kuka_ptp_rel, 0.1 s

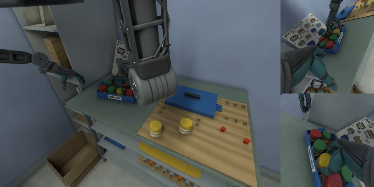R joints -6 12 -34 91 13 -42 -11, 382 -33 71, 0 0 -100, 75 66 0, 48, tips 15 14 124, 24 77 125, 6 76 125, -10 43 55. L joints -27 48 -20 111 45 -32 -23, 303 246 114, 0 0 -100, -71 71 0, 96, tips 15 12 123, 21 -106 124, 4 -106 125, -13 -107 122. Torso joints 611. Base. Camera -242 -350 532, 77 23 -59, 26 -97 -5

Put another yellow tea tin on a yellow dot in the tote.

R: GRIP(54.3)
R: SET_thumb({thumb_x -0.1, thumb_y -2.8, thumb_z -0.1})
R: SET_index({index_x 0.2, index_y 2.2, index_z -0.1})
R: SET_middle({middle_x 0.0, middle_y 2.1, middle_z 0.0})
